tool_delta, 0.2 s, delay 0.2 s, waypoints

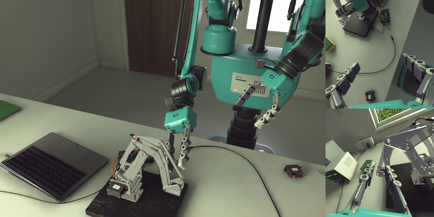R 33 484 532, -13 36 -92, -79 52 32, 30. L 261 453 711, -56 82 -12, -20 0 98, 116. Camera 635, 0 52 86, 100 0 0

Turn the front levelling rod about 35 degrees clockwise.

R500500500500500499478 L500500500500499499500
